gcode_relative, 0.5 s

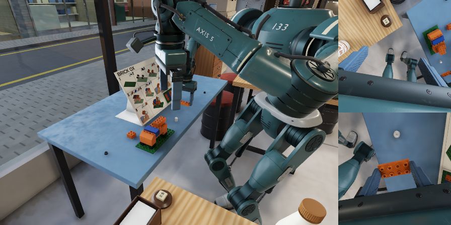R 307 -271 94, 0 1 -100, 74 -67 0, 63. L 512 169 359, 0 0 -100, 0 -100 0, 110. Base. Camera 634 619 575, -23 -84 -50, -97 26 0

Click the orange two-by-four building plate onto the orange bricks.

T1 G91 G1 X70.6 Y52.5 Z36.8 A-0.1 B0.0 C-2.2 S52.9
